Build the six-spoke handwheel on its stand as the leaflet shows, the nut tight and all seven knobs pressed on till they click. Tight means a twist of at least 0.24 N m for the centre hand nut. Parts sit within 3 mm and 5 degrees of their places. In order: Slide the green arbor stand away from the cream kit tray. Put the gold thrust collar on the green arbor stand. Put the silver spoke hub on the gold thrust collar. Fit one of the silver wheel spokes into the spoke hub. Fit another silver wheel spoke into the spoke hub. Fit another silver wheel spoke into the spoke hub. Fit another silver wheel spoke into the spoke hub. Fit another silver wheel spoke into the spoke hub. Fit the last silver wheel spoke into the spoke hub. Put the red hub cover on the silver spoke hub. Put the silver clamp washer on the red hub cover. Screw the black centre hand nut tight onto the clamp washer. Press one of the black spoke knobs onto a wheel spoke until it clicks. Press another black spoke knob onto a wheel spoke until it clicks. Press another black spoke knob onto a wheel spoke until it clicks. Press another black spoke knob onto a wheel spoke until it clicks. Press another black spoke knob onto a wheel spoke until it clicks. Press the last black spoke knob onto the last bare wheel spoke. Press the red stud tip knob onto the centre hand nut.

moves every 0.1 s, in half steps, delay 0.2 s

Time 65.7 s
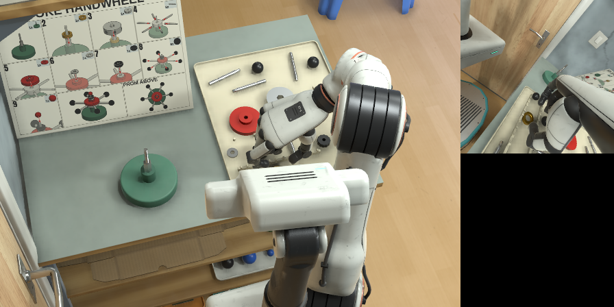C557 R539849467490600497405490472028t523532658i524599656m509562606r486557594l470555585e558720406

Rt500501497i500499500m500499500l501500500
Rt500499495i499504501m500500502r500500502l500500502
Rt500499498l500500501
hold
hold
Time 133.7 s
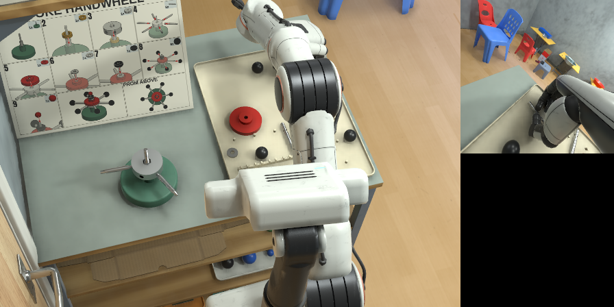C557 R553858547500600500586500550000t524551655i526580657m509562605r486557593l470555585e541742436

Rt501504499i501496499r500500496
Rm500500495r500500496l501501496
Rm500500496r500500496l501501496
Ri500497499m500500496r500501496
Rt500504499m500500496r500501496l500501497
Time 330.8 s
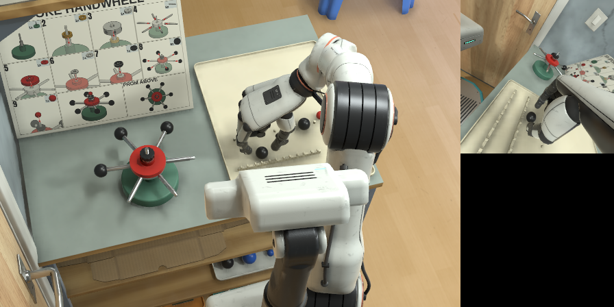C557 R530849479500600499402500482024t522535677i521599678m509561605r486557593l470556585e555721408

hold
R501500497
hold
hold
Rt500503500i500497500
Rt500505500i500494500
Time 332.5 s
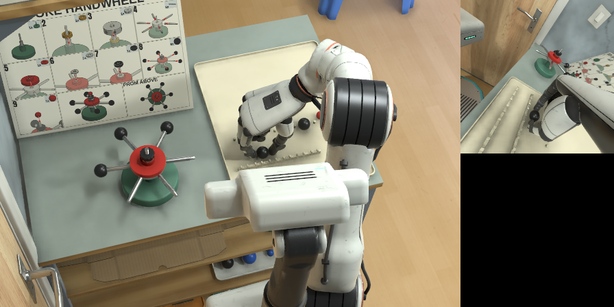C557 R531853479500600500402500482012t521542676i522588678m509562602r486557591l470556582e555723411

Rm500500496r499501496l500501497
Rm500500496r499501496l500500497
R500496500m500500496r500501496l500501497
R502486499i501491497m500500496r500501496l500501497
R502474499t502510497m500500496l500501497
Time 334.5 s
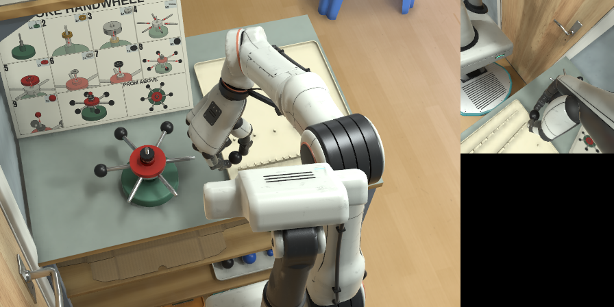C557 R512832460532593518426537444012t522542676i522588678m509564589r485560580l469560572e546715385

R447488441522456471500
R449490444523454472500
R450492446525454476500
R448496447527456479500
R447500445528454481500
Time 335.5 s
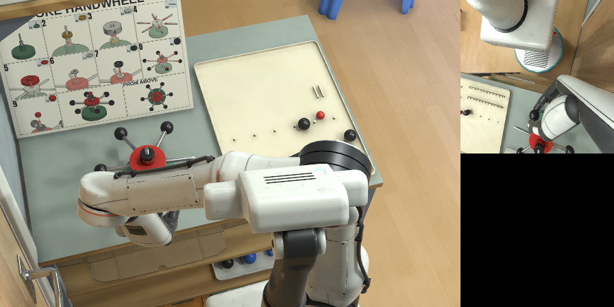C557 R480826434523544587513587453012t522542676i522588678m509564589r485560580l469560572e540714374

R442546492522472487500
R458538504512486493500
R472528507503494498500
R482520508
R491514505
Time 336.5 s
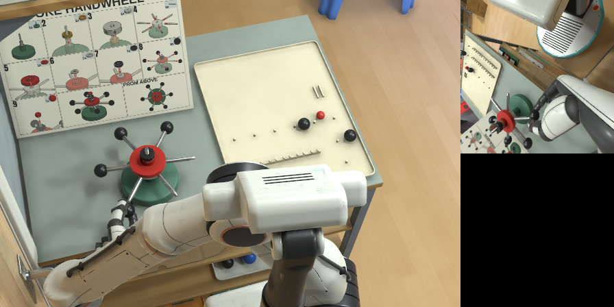C557 R458839430498518598537592484012t522542676i522588678m509564589r485560580l469560572e512722371

hold
hold
hold
R503500501
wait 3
R500496504502502499500
R500494507
hold
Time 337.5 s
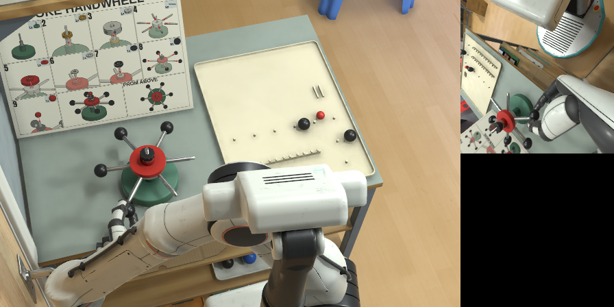C557 R458839430497518598537592485012t522542676i522588678m509564589r485560580l469560572e512722371

hold
hold
R502498503
R501498506
R502498508
R504498507
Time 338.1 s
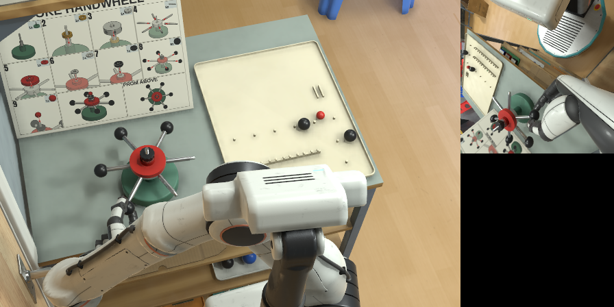C557 R458838431498517598537592485012t522542676i522588678m509564589r485560580l469560572e512723372

R501500506
R499500505
R499500503
hold
R503500501
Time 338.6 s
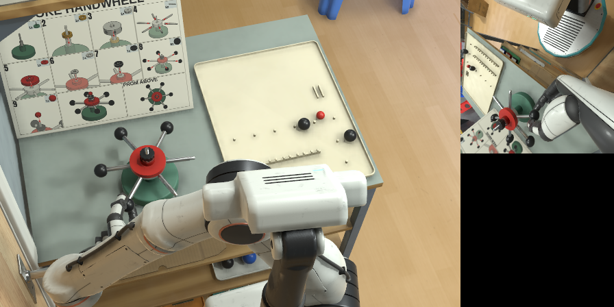C557 R457838433498517598537592485012t522542676i522588678m509564589r485560580l469560572e512723372

hold
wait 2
R498500504
R493502504
R494502506t499510498r500501499
R500502507
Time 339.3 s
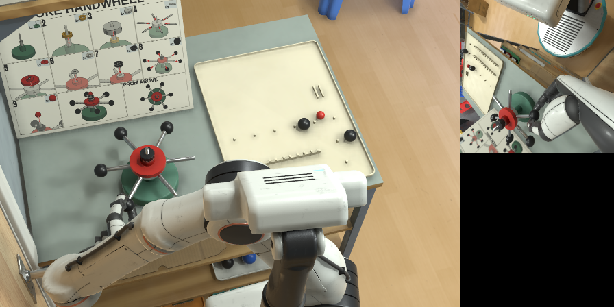C557 R457838433498517598537592485012t523542676i522588678m509564589r485560580l469560572e511723372

R505500509
R509498511
R510498513
R510498513
R508498509t502510497i501492498
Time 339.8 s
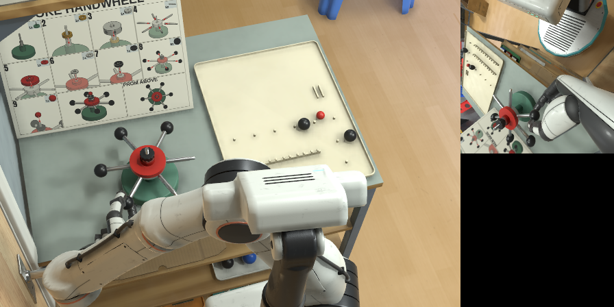C557 R457838435498517598537592485012t520542676i522588678m509564589r485561579l469560572e511723373

hold
Rt503510497
Rt502506499i501495499
Rt501504499i500496499m500500502r500500501l501499501
R499498494t500502500i500497499m500500504r500499503l501499502
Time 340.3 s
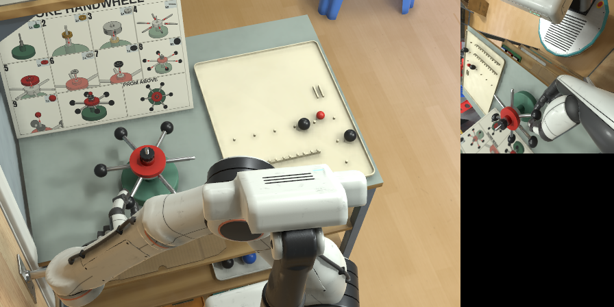C557 R458838436498517598537592485010t521544676i522588678m509564589r485561579l469560572e512723374

R496498486m500499505r500499504l501498503
R497500488m500499505r500499504l501498503
Rt500503499r500499503l501499503
hold
R502498499
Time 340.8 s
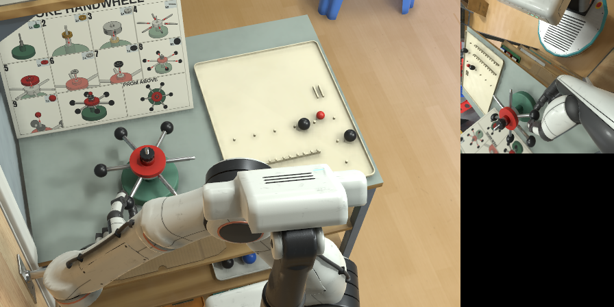C557 R457838434498517598537592485012t522542676i522589678m510562594r486559584l469557576e511723373

Ri500497500m500500501
Rt500501500i500499500
Rt500499500i500500499m500500499
Rt500498500i500501499m500500499
Rt500498500i500502500
Rt500497500i500503500
Rt500495500i500506500m500500501r500500501
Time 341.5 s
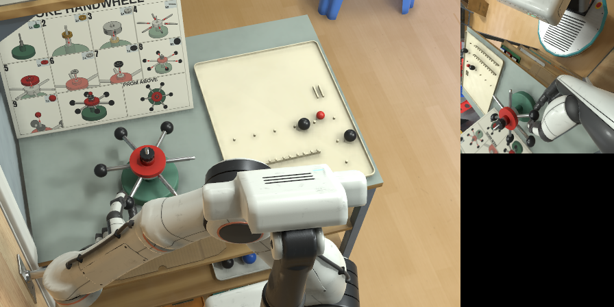C557 R457838434498517598537592485014t522541676i522590678m510562595r486559585l469557577e511723373

Ri500506500m500500503r500500503l500499503
Rm499501505l501498505
Rt500499500m499501505r500500503l501499505
Rm499501505r500500503
Rr500500503l500500502
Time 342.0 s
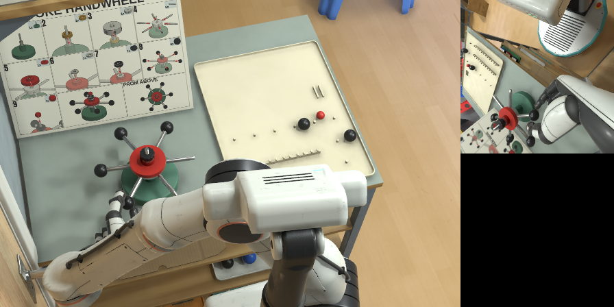C557 R457838434498517598537592485023t521536676i522598678m509562598r486559588l469556580e511723373

R502498499m500500503l500500502
Rr500499502
R502496496m500500502
R509478472500500504500m500499502r500499501
R520454447502500508500r500499501
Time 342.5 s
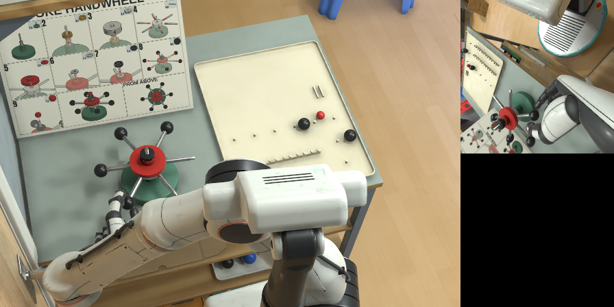C557 R457838434498517598537592485024t521535676i522599678m509562603r486558592l469556585e511723373

R550436463509512523500r500499501
R581434503513526539500
R589444536516538544500
R583456551517548545500
R576468558518552543500
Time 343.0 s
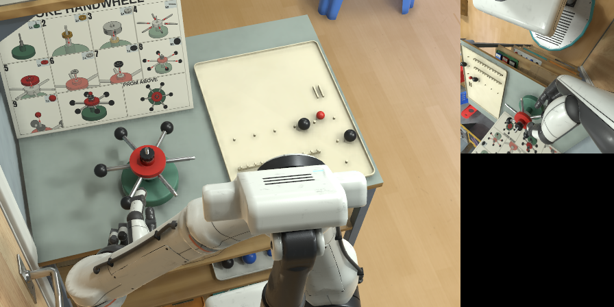C557 R471824429507511599515598488023t521535676i522599678m509561605r486557594l469556585e529716371

R575472560520554542500
R568478560522554541500
R563484560523554540500
R561488564525554539500
R561492564524552537500
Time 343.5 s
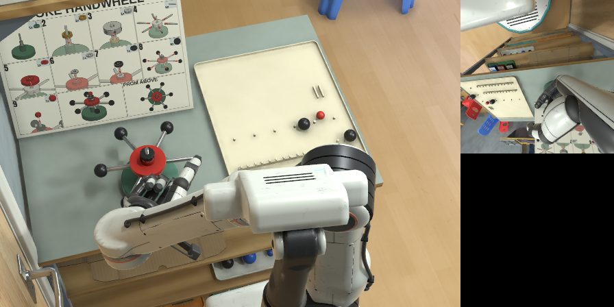C557 R493816444551506586473596509023t521535676i522599678m509561605r486557594l470556585e543714373

R560494562526552536500
R560494562527552535500
R559496565531550533500
R560498567533552532500
R564502569534552531500
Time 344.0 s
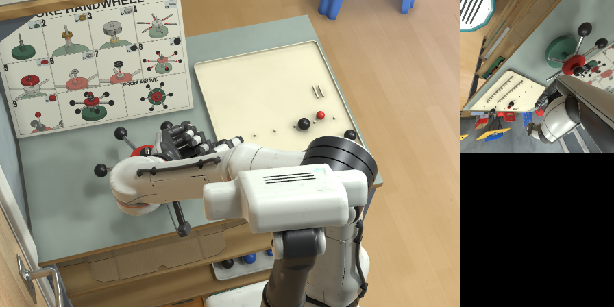C557 R511815459584514552457576549023t521535676i522599678m509561605r486557594l470556585e542714376

R569506573536550530500
R573512573537548527500
R573516573539548526500
R577522575541550522500
R579530579542548520500
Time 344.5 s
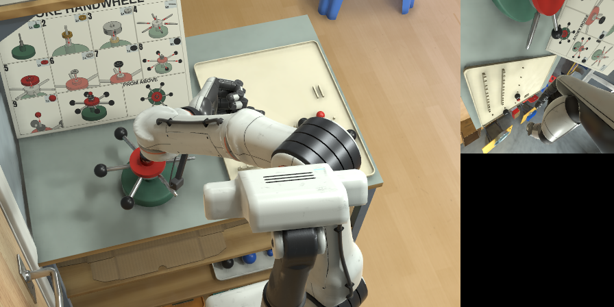C557 R530818476595530512475542587023t521535676i522599678m509561605r486557594l470556585e537715384

R581546578542546517500
R580560569538542513500
R567570556530532508500
R550574542523522503500
R529564522514510501500
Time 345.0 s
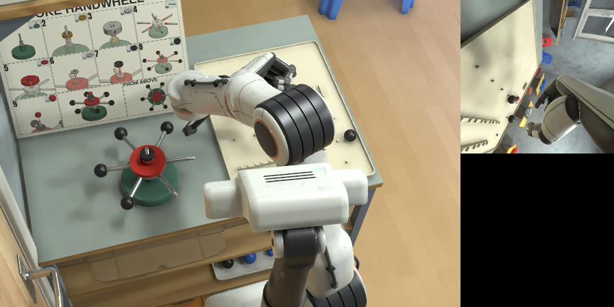C557 R550831495586548483515507599023t521535676i522599678m509561605r486557594l470556585e531722405

R512550509506502499500
R504540500
R502532499
R502518499
hold
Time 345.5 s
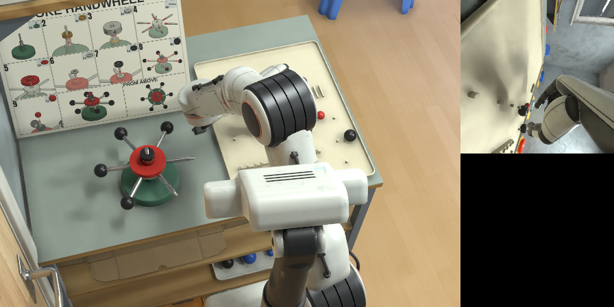C557 R555846499585549480524500597023t521535676i522599678m509561605r486557594l470556585e527731419

hold
R501498497
hold
hold
hold
R501498497
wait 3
R501516497
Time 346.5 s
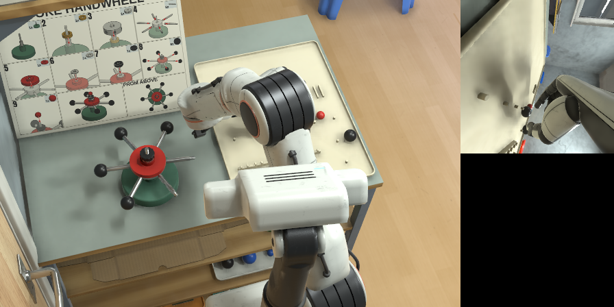C557 R555847499585550480523499597023t521535676i522599678m509561605r486557594l470556585e526732420

R500532500
R500528500
R502516499
R502506499
hold
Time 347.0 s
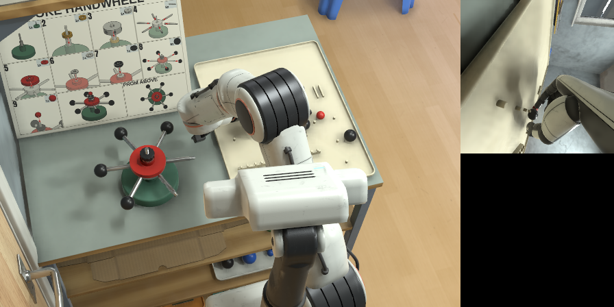C557 R555853499585549480523500597023t521535676i522599678m509561605r486557594l470556585e525735423

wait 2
Rt500504500i499496500
hold
Ri500495500
Rt500503500i500495500
Rt500503500i500495500
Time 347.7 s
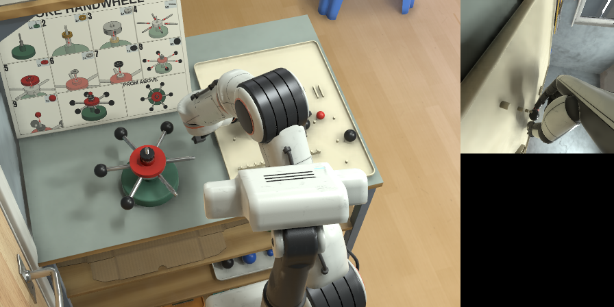C557 R555853499585550480523499597019t522538676i521596678m509561605r486557594l470556585e524735423

Rt500503500i500495500
Rt499503500i500495500
Rt500499500i500499499
Rt500503499i500496498m500500499r500500499l501500499
Rt501507498i501493498m500500496r500500496l501500496
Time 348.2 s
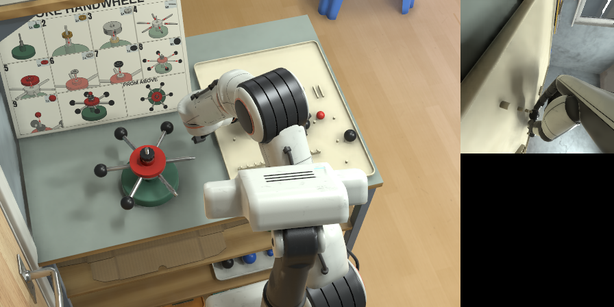C557 R555853499585550480523499597013t521542676i522590679m509561605r486557594l470556585e524735423

Rt501509498i501493498r500500496
Rm500500495r500500496l501501496
Ri501493498m500500495r500500496l501501496
Rr500500496
Rt501509498m500500496r500501496l500501497
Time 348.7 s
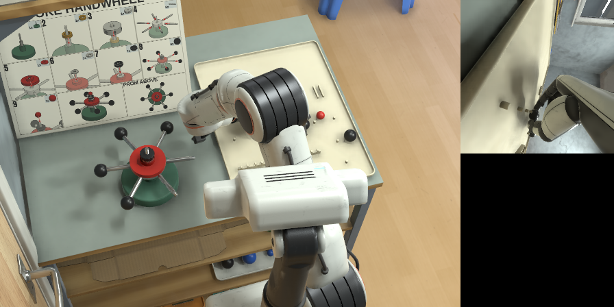C557 R555853499585550480523499597012t522542676i522588677m509562601r486557589l470556581e524735423

R502492499i501492498m500500496r500501496l500501497
R503482498m500500496r500501496l500501497
R502468496m500500496r499501497l500501497
R501460497
R500466500m500501497r499502498l500501498
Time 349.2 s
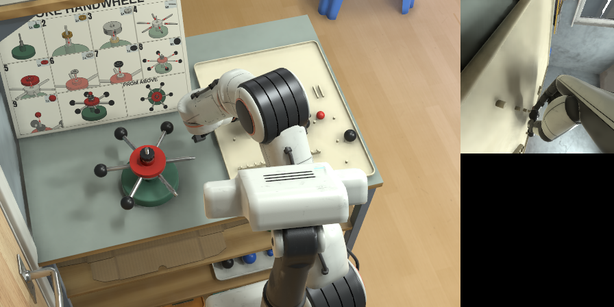C557 R555852499585549480523499597012t522542676i522588677m509562594r486558583l470558575e525734422

R500482500
hold
Rm500501499r500502499
hold
R488488484505500504500
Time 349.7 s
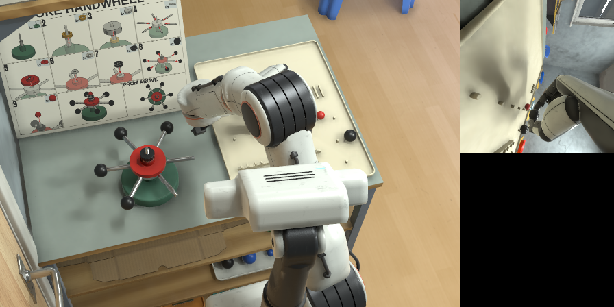C557 R555845499585550480523499597012t522542676i522588677m510563590r486560580l469559572e527731419

R464468459512502512500
R441454435519506521500
R429454419527512530500
R423462413532518539500
R418466407535524547500
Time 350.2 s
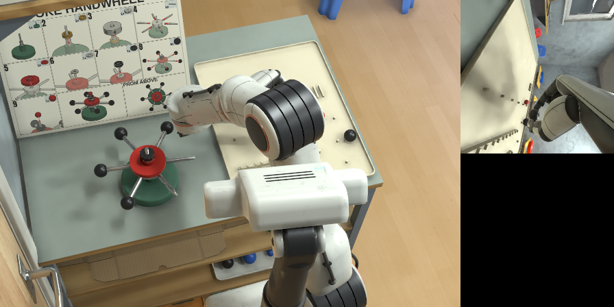C557 R545839489578561485526491596013t522542676i522588677m510564589r486561579l469559572e528725409

R418470407534528550500
R421472409530530552500
R422476411526530552500
R417478410522530554500
R417482410516528551500
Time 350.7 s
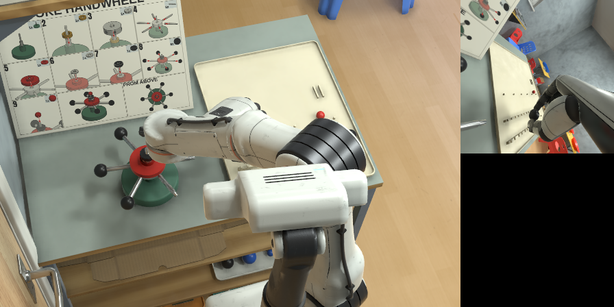C557 R520832465540592498553478582013t522542676i522588677m510564589r486561579l469559572e539715384

R419486409511526547500
R424494417504520539500
R430500428498514529500
R445508449497508518500
R458518469494504510500
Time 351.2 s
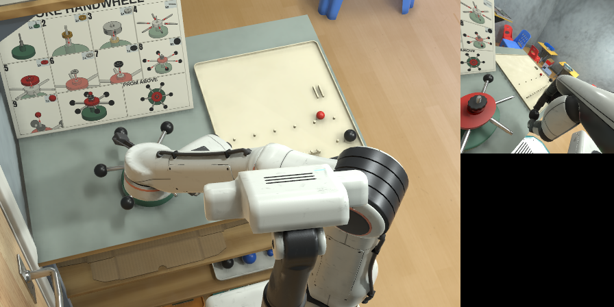C557 R496829442501600509576493565013t522542676i522588677m510564589r486561579l469559572e552713371

R477526488
R488526500
R496520505
hold
hold
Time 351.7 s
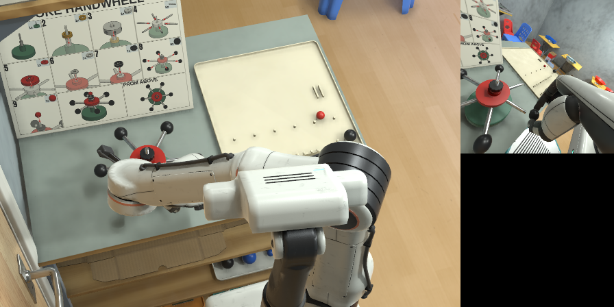C557 R487835436496600507578499563013t522542676i522588677m510564589r486561579l469559572e547713373

hold
hold
hold
R502500503
hold
hold
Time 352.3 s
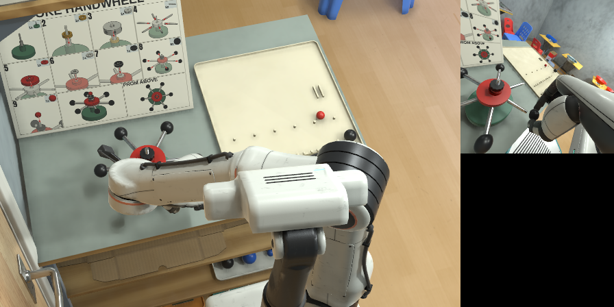C557 R487836436495600506578500563013t522542676i522588677m510564589r486561579l469559572e546713374

hold
R497496499501502502500
R493494500501504502500t502509498i501493499
R494496501
hold
Rt501509498i501490498
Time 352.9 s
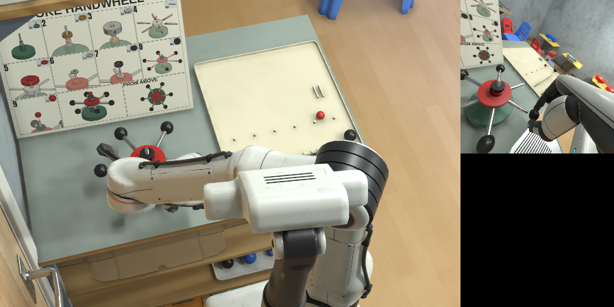C557 R486835437495600507579500562012t522543676i522589678m510564589r486561579l469559572e545713374

hold
hold
hold
R502500499
R501502502
R499502503
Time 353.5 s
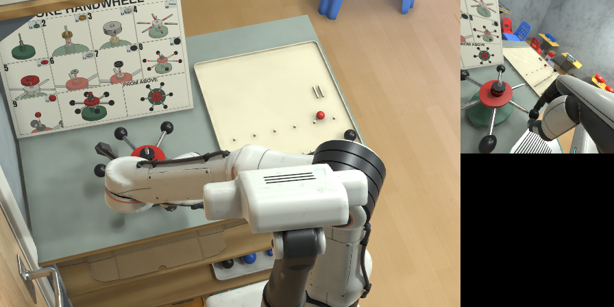C557 R485835437495600507579500561012t523543676i522589679m510564589r486561579l469559572e545714374

R498500504
R498500504
R500504504
hold
hold
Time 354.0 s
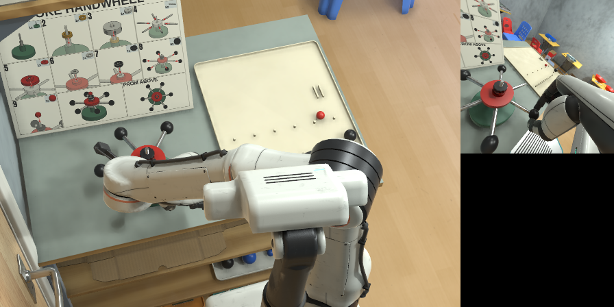C557 R485836437495600507579500561012t523543676i522589679m510564589r486561579l469559572e544714375

hold
R503504501
R502510503
R500510504
R500504504t500510498i502489497
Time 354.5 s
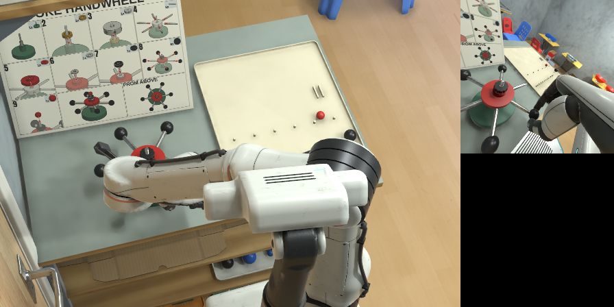C557 R485836438495600507579500562012t523543676i522589679m510564589r486561579l469559572e543714375

R498498508
R496496514
R495496512
R496498509500498500500
R495498508
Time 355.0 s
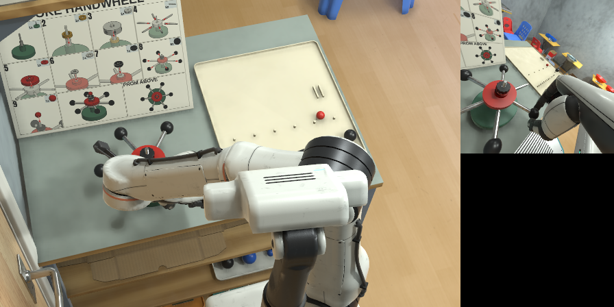C557 R484838440495600507579500561010t521544676i522588678m510564589r486561579l469559572e541714376

hold
hold
R502498499t503507499i501492498
R507498491t503506499i501493498
Rt503505499i501494499m500500502r500500501l500500501
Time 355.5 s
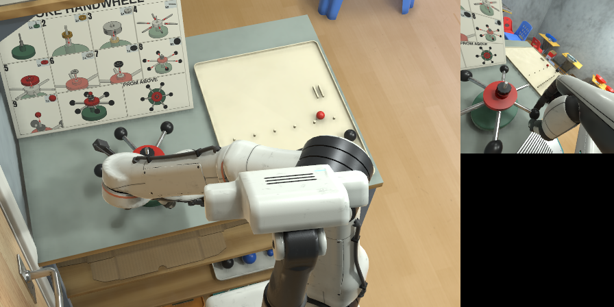C557 R484838440495600506579500562010t520544676i522588678m510564589r486561579l469559572e541714376

R505500497t501505499i501495499m500500503r500499502l501499502
Rt500504499i500496499m500499504r500499503l501499503
Rm499499504r500499503l501499503
Rt500503499i500497499m500500502
Rt500501500i501499500m500501499r500500499l500500499
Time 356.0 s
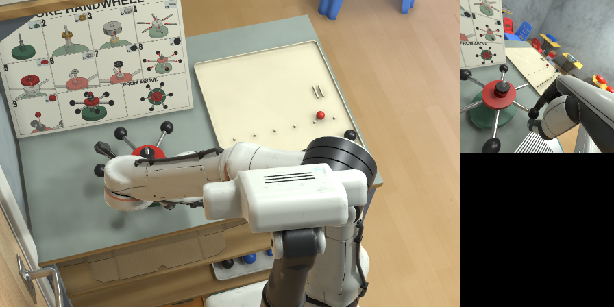C557 R485838439495600507578500562011t523544677i522588678m510563592r486560582l469558575e542714376

R502498499t500499500i501500500m500501498r500501498
Rt500498500i500501500
Rt500498500i499502500m500500499r500500499
Rt500497500i499503500
R503498501t500495500i500507500m500499502r500499501l500500501
Rt500493500i500508500m500499507r499500504l501498505
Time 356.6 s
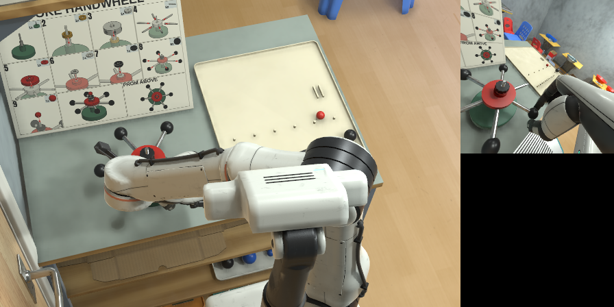C557 R485838439495600507578500562014t523542677i522590679m509564591r486560582l469558574e542714376

Rt499496500r500499506l500499505
Rt499498500r500499503l500499503
Ri499500499m499500503r500500503l501500502
Rm499500503r500500503l501500502
Rm500500503l501500502
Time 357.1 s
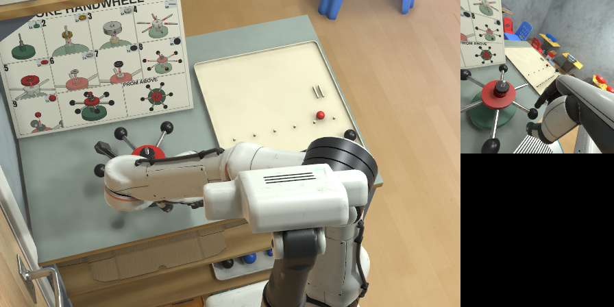C557 R485837439495600507578500562024t522535677i522599679m510562598r486559587l469557579e542714375

Rm500500503r500500503l500500502
Ri500499500m500500503r500500503l500500502
Rm500500503l500500502
R505494501m500500503r500499502
R521466508500506500500l501499501
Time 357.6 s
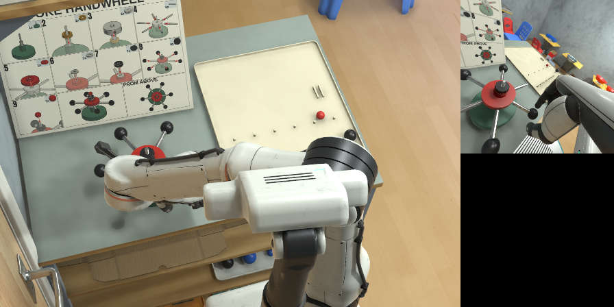C557 R485837439495600507578500562024t522535677i521599678m509562602r486559591l469556582e542714375

R543440519499514498500r500499501l501499501
R575450537494530494500
R603474558488550491500
R616492567484564489500
R616498564481568488500
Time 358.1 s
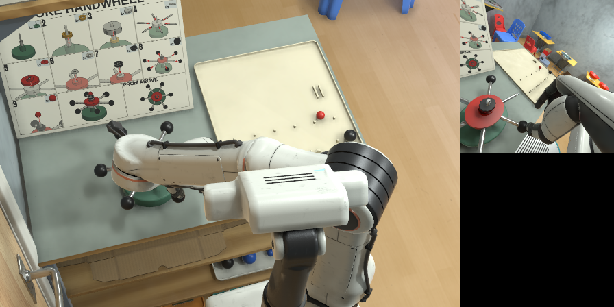C557 R494828443497600505585500553024t522535677i521598678m509562605r486558594l470555584e548713373

R610502561480568489500
R607504560479568492500
R606506558479568496500
R608506557479570500500
R610506556480570502500
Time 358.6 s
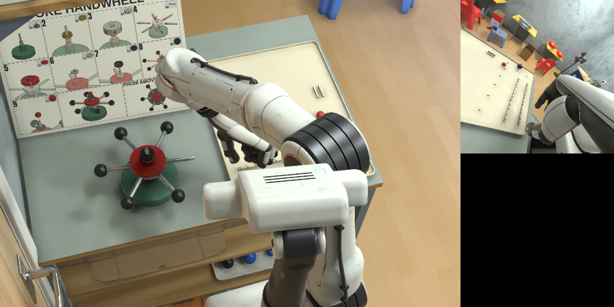C557 R524827460501599486600498493024t522535677i521598678m509562605r486557594l470555584e540716389

R611508555482568506500
R617510557485568511500
R621514556488566514500
R626524553490564518500
R624534550494560517500
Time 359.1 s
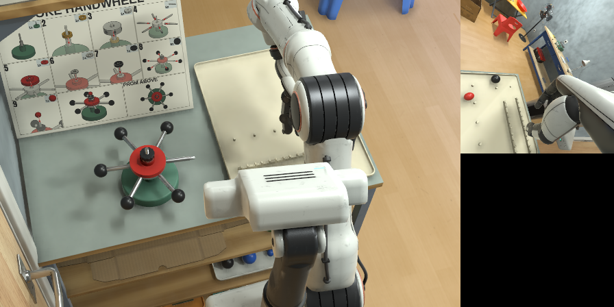C557 R552829476480594473575496434024t522535677i521598678m509562605r486557594l470555584e547726417

R609540543497550515500
R585546534498540513500
R550548522500524507500
R525546511502510503500
R506536503
